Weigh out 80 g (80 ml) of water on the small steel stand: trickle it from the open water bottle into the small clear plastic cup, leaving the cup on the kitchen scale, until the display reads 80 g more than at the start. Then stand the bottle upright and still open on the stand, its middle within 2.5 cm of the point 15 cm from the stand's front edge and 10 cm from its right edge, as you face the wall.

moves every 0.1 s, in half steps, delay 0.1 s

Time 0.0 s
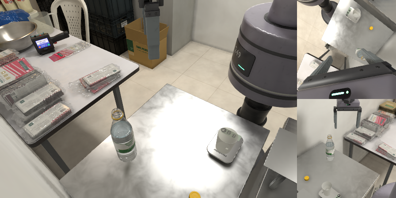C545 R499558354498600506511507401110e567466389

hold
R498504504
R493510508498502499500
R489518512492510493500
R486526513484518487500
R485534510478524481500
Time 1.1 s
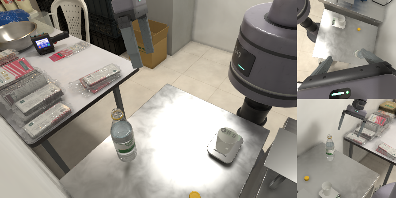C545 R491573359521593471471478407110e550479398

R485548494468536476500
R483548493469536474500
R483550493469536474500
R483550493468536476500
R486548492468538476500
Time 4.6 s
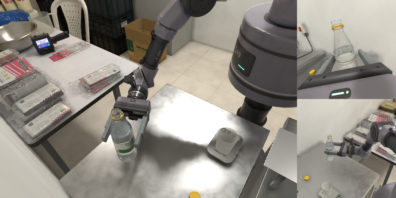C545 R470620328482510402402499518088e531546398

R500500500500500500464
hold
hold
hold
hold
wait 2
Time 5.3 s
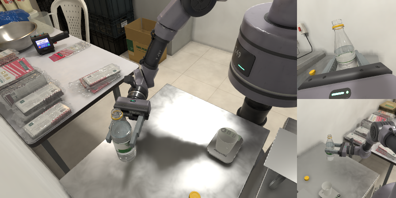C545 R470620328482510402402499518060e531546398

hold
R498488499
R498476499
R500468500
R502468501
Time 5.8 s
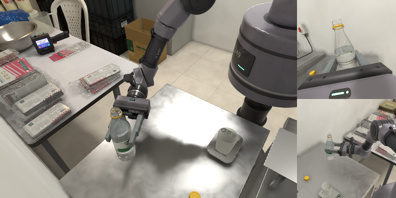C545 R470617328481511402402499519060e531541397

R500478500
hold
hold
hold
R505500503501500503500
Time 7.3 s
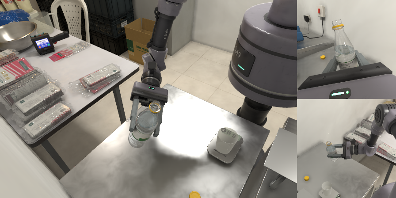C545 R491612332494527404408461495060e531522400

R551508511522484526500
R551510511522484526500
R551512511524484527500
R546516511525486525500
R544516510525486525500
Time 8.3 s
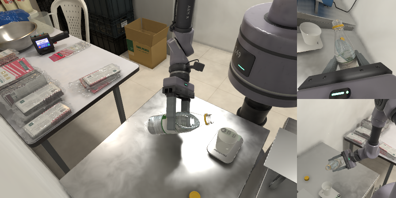C545 R516619337493564424440436452060e537503393

R527518510519496515500
R521514507514498512500
R518512505510498510500
R512510504508498507500
R506506501507498504500
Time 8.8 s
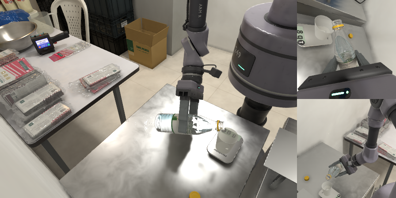C545 R522624339487573433450437441060e539501388

R502502501
hold
hold
hold
hold
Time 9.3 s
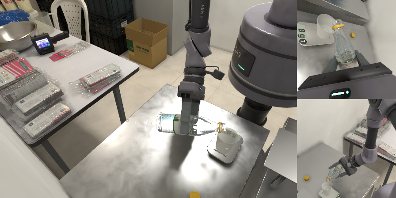C545 R523624339487574434451438439060e539501387

hold
hold
hold
hold
hold
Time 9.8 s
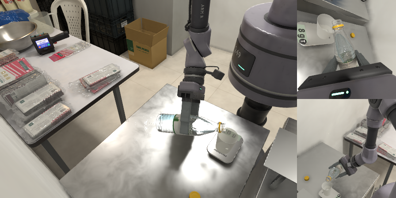C545 R523624339487574434451438439060e539501387

R501498503501500503500
R501496503502500505500
R499494502502500505500
R497492501503500506500
R497492501503500506500
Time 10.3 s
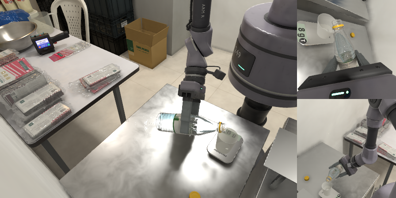C545 R523624339484575435452437439060e540500387

R499492502503500506500
R499490502502500508500
R497490501502500508500
R497492501503500506500
R499492502503500506500
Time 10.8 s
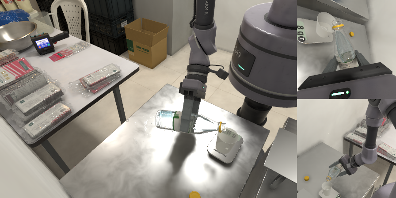C545 R522622339480575437456436437060e541498386

R499492502503500506500
R499494502502500505500
hold
R500496500501500503500
hold
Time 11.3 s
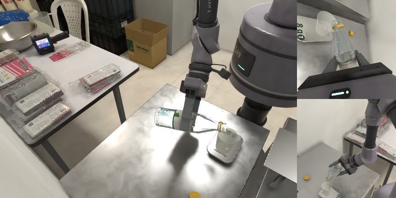C545 R522621339477575439459435436060e542496385

R501496503
R501496503501500503500
hold
hold
R498498499
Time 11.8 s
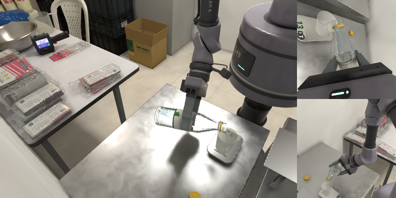C545 R522620339475575439460435436060e543496385

hold
hold
hold
hold
hold
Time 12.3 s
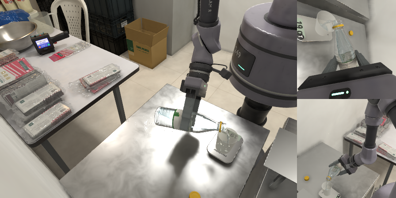C545 R522620339475575439460435436060e543496385

hold
hold
R499496502501500503500
hold
hold
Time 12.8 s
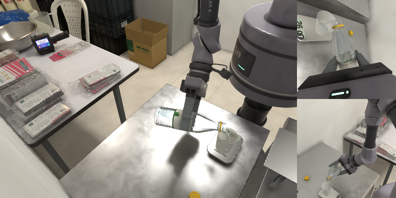C545 R522620339475575439461435435060e543496385

R500498500502500501500
hold
R500498500501500503500
hold
R501496503
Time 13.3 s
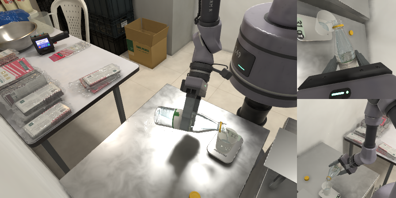C545 R522620339474576440461435435060e543496384

hold
hold
hold
hold
R500498500501500503500
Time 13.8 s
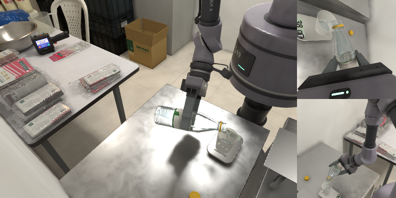C545 R522620339474576440461435435060e543495384

hold
hold
hold
hold
hold
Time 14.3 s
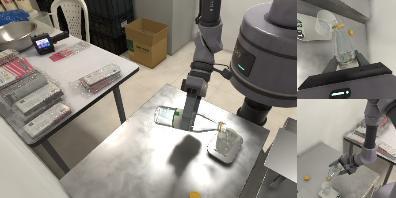C545 R522620339474575440462435435060e543495384

hold
hold
hold
R501496503
hold
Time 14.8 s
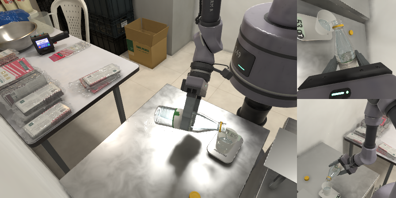C545 R522620339474575440462435435060e543495384

R500496500501500503500
hold
hold
hold
hold
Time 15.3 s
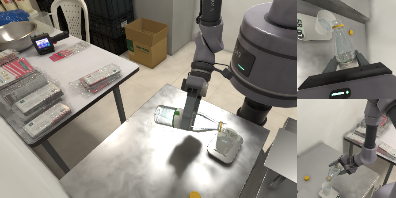C545 R522619339473575440462435434060e543495384

hold
hold
hold
hold
hold
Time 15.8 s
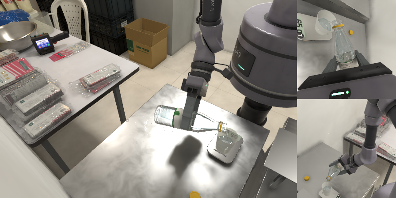C545 R522619339473575440462434434060e543495384

hold
hold
hold
hold
hold
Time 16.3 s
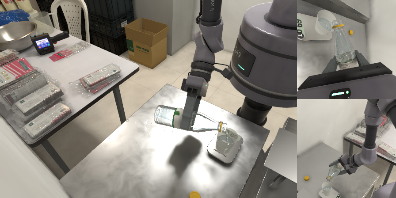C545 R522619339473575440462434434060e543495384

hold
hold
hold
hold
hold
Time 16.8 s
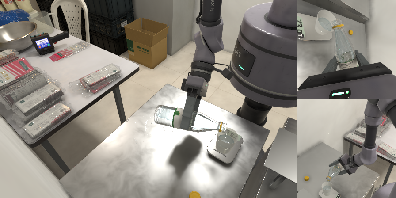C545 R522619339473575440462434434060e543495384

hold
hold
hold
hold
hold
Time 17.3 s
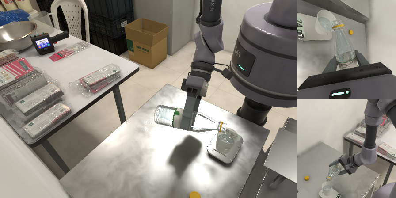C545 R522619339473575440462434434060e543495384

hold
hold
hold
hold
hold
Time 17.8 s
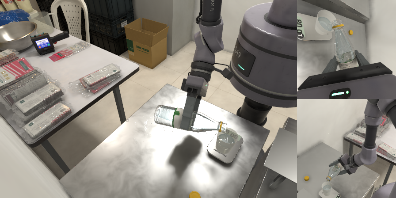C545 R522619339473575440462434434060e543495384

hold
hold
hold
hold
hold
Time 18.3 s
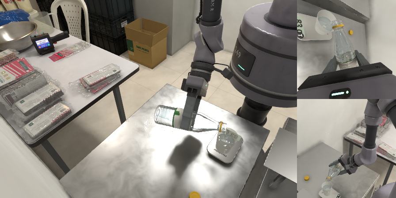C545 R522619339473575440462434434060e543495384

hold
hold
hold
hold
hold
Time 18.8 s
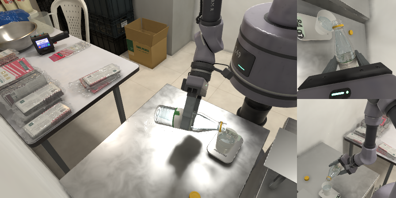C545 R522619339473575440462434434060e543495384

hold
hold
hold
R500500500500500500500
R502504501498500495500
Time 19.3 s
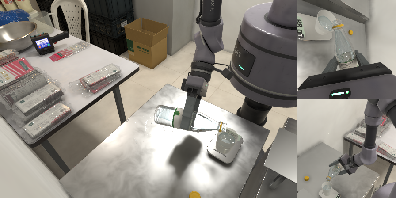C545 R522619339473575440462434434060e543495384

R503510499495500488500
R503514499494500486500
R504514502493500487500
R502506501497500494500
hold
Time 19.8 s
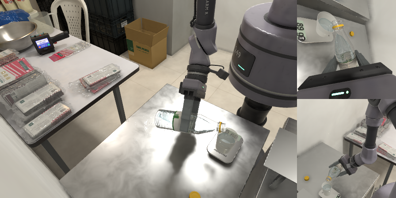C545 R522623339481575437455436438060e541499386

hold
hold
hold
hold
hold
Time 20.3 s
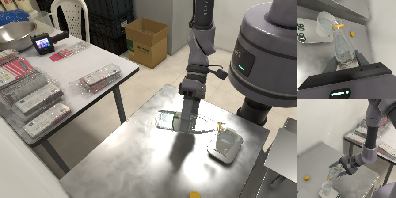C545 R522623339481575437455436437060e541499386

hold
hold
hold
hold
hold
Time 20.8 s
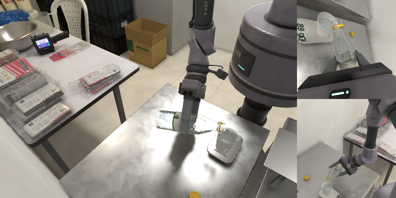C545 R522623339481575437455436437060e541499386

hold
hold
hold
hold
R497490510498500499500
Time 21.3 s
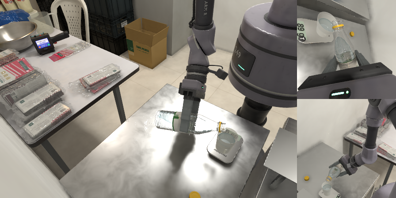C545 R522623339481575437455436437060e541499386

R493482517496500495500
R489478524491502488500
R485476528484502483500
R484474530479502475500
R485476533477504472500
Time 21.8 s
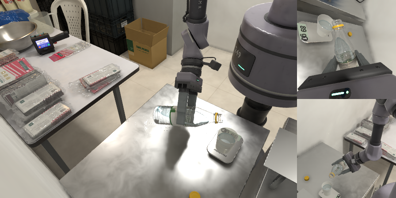C545 R519618345488571430447436444060e538497398

R485478533477506472500
R486480534477506472500
R487482532478504470500
R484482530478506470500
R484484530478508470500
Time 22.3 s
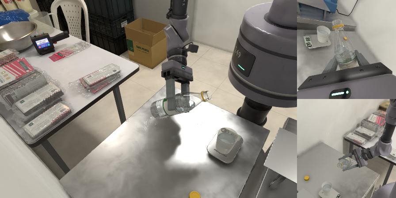C545 R515613354503556417427444460060e535504413

R487486529478508470500
R487488529479508471500
R486490526479508471500
R488492523480510469500
R489494524480510469500
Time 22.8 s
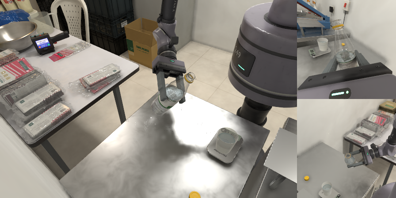C545 R510611362510536407411462475060e532515423

R490496522480510469500
R490496519480510469500
R489498517483510468500
R491502516485510469500
R491514518488510475500
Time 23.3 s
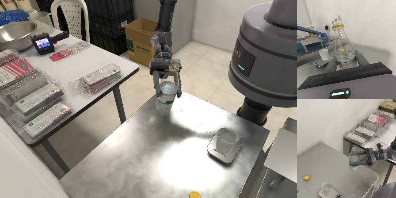C545 R507612368510517402401489488060e532527429

R489526521491508484500
R492530514
R497526505
R500518500
R500508500
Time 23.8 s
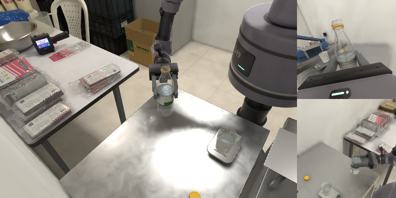C545 R506619372507510401400498492060e532537432

R499502502
hold
hold
R500500500501500498528
hold
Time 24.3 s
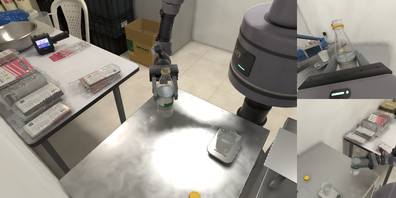C545 R506620372507510401400499493060e532537432

hold
hold
R499500502500500500522
R501500512
R502498526
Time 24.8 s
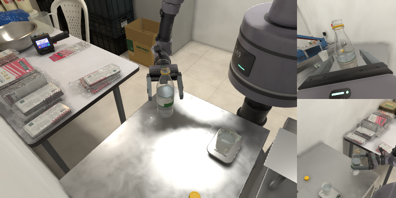C545 R506620372507510401400499493110e532537432

R501494548
R499488570
R497476578
R495466577
R499460565
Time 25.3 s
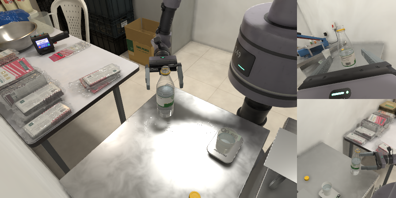C545 R505616389507511401400499493110e536534444

R502460551
R502468530
R500478516
R501488507
hold
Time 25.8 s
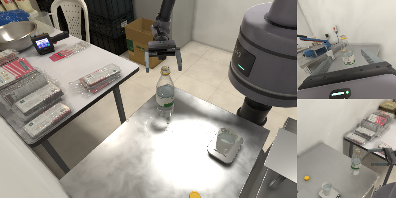C545 R506608399507511401400499493110e539528449

hold
hold
hold
hold
hold
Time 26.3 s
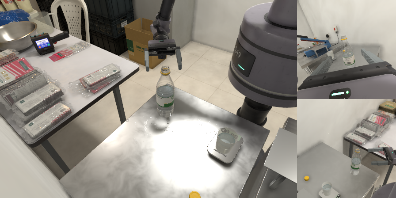C545 R506607399507510401400499493110e539529449

hold
hold
hold
hold
hold
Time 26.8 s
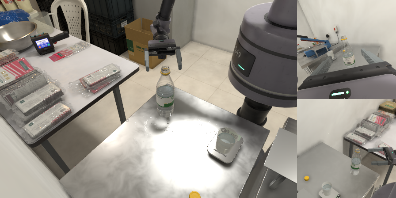C545 R506607399507510401400499493110e539529449

hold
hold
hold
hold
hold
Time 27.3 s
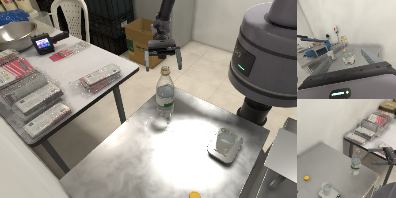C545 R506607399507510401400499493110e539529449

done
